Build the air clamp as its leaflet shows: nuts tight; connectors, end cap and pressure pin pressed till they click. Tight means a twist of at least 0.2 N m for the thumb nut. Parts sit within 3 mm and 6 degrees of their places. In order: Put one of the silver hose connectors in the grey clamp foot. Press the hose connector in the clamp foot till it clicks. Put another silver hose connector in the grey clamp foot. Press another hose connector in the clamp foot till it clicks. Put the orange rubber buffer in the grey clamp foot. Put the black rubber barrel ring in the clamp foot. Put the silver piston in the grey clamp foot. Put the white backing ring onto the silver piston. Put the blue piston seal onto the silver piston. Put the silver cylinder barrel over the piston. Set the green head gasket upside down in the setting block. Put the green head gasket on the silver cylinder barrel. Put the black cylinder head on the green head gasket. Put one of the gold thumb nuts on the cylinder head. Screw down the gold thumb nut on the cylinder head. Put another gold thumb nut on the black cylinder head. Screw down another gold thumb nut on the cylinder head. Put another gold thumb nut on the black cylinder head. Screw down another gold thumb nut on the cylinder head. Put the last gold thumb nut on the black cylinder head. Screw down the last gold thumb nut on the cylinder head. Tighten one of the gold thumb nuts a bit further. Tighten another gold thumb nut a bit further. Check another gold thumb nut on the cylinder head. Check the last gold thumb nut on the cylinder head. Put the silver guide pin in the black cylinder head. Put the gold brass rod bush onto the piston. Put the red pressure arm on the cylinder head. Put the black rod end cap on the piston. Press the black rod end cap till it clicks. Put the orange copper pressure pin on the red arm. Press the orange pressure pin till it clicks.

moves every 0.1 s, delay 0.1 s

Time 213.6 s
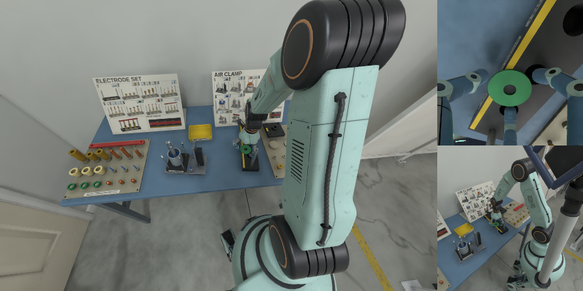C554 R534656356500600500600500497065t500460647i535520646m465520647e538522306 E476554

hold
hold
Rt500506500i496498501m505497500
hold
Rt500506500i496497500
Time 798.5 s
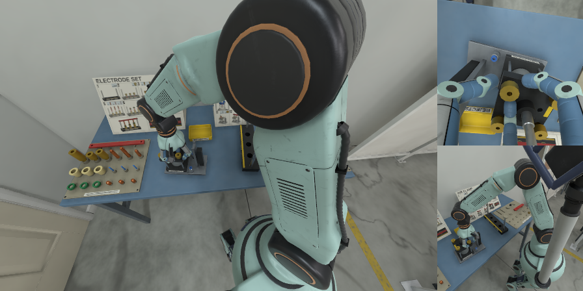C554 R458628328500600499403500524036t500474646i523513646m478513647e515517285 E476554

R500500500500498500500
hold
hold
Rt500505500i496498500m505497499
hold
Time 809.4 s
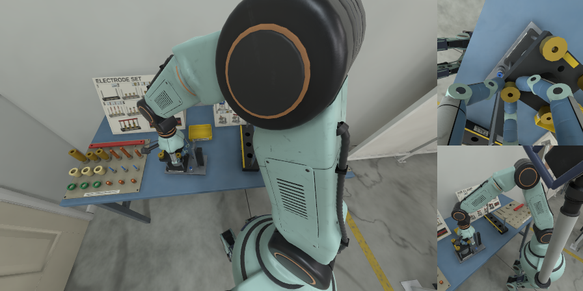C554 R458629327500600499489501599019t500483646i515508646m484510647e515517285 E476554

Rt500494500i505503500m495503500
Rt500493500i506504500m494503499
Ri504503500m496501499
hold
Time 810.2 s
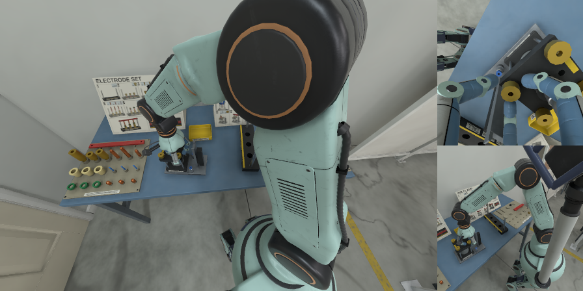C554 R458628327500600499470501595035t500474647i522513647m478513646e515517285 E476554

R500500500500445501500
R500500500500445501500
R501500500500452500500
R500500500500472500500
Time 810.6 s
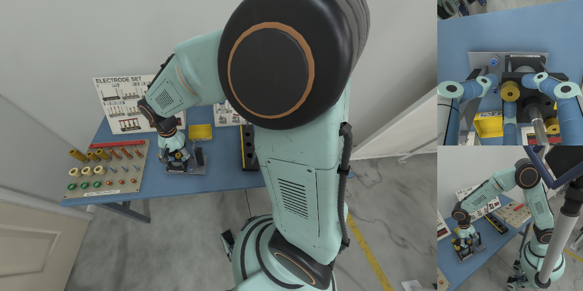C554 R458628327500600500410500543035t500474647i522513647m478513646e516516285 E476554

R500500500
hold
hold
Rt500505500i496497500m504498500
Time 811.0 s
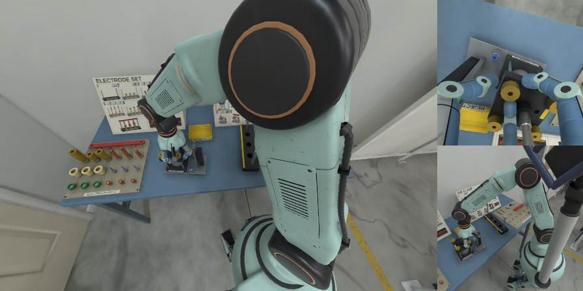C554 R458628327500600499402500520035t500474647i522513647m478513646e516516285 E476554

hold
Rt500505500i496497500m504498500
Rt500505500i495497500m504498500
Rt500505500m504498500
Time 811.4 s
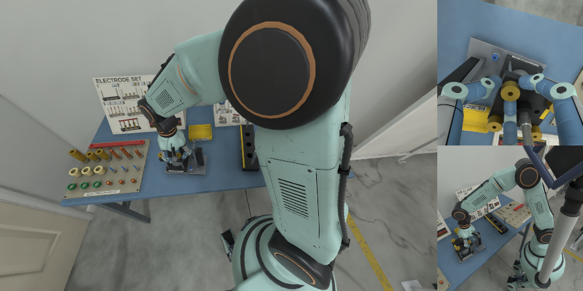C554 R458628327500600499402500520026t500480647i518510647m481511646e516516285 E476554

Rt500505500i495497500m504497500
Rt500504498i495497497m505497497
Rt500509495i487493493m512493493
R500500500500504499500t500515491i480489487m519489488
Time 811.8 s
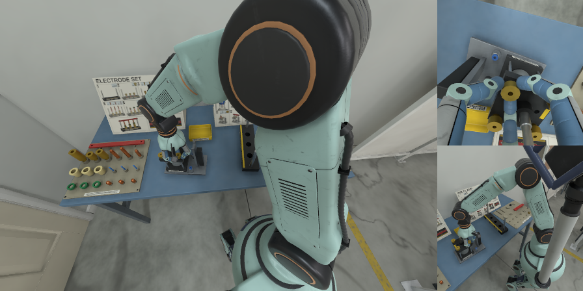C554 R458628327500600499402500520021t500482647i516509647m483510647e516516285 E476554

R499500500500516499500t500515492m520488489
R499500500500530500500i480490488m519488489
R499499500500542500500
R500499500500550500500i480492489
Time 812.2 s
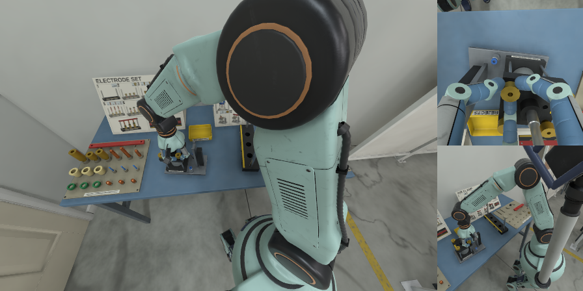C554 R458628327500600499414501550019t500484646i515507646m484510646e515517285 E476554

R500499500500552500500
R500499500500549500500
R500500500500540500500
R500500500500527500500
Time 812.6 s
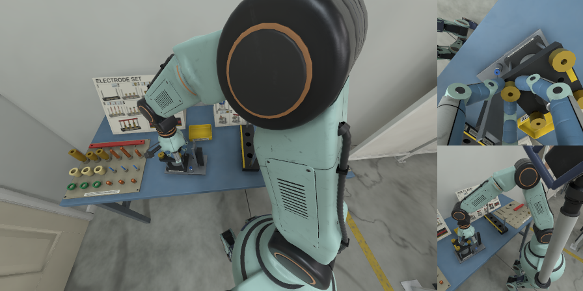C554 R458628327500600499470501596019t500484646i515507646m484510646e516517285 E476554

R500499500500513500500
R500499500500504500500i479493489
hold
hold
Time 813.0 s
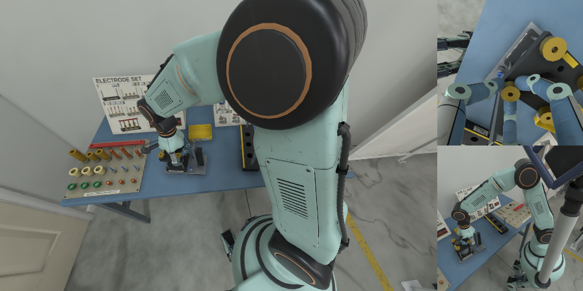C554 R458628327500600499488501599019t500484646i515507646m484509646e515517285 E476554

hold
hold
hold
Rt500511495i484494492m515491492
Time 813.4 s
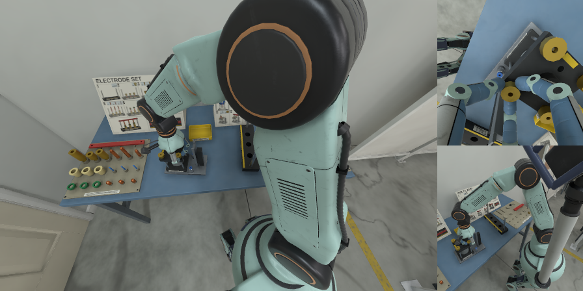C554 R458628327500600499488501599019t500484646i515508646m484509646e515517285 E476554

R501500500t500504499i494498498m505497498
Rt500499500i501500500m499500500
Rt500497500i502502500m497501500
Rt500495500i504502500m496502500
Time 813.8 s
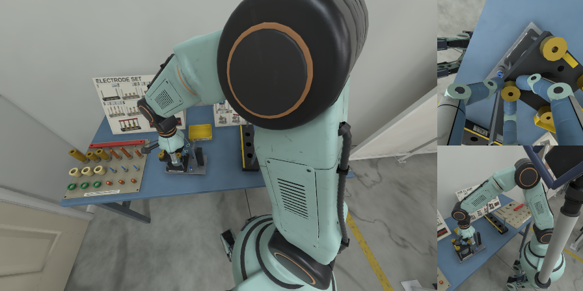C554 R458628327500600499488501599022t500482646i517508647m482510646e516516285 E476554

Rt500493500i505504500m494503500
Ri505504500m497502500
Ri503503500
R499500500500496500500i501501500
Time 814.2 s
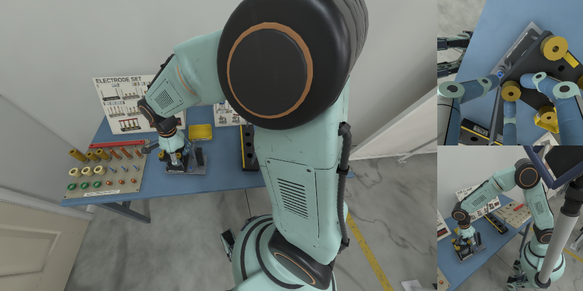C554 R458628327500600499488501599034t500475646i522512647m478513646e516516285 E476554

R499500500500477500500
R500500500500457500500
R500500500500447500500
R500500500500445500500
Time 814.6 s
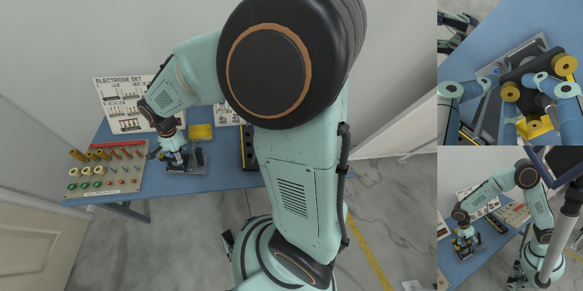C554 R458628327500600499447501584035t500475646i523513647m478513646e515517285 E476554

R500500500500445500500
R500500500500449500500
R500500500500468500500
hold
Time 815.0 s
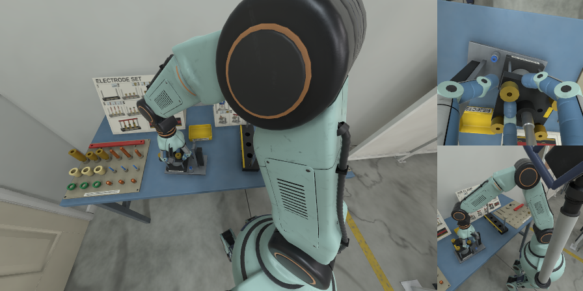C554 R458628327500600500403500524035t500475646i523513647m478513646e515517285 E476554

hold
hold
hold
Rt500502500i498499500m501499500
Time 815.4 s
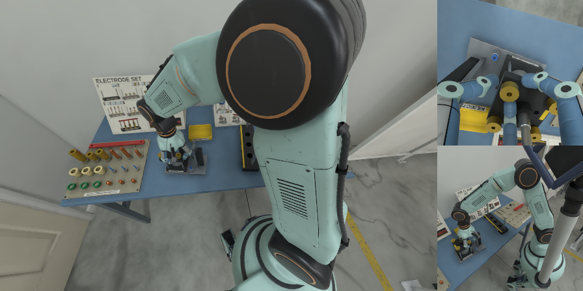C554 R458628327500600500402501520035t500475646i523513647m478513646e515517285 E476554

Rt500504500i496498500m504498500
Ri496498500
Rt500504500i496498500m504498500
Rt500504500i496498500m504498500
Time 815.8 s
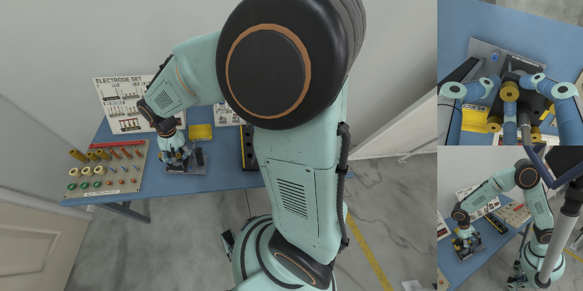C554 R458628327500600500402501520027t500479646i519511647m481511646e515517285 E476554

Rt500504500i496498500m504498500
Rt500502500i496498500m499500500
Rt500499500i495498500m499500500
Rt500502499i497499499m503498499
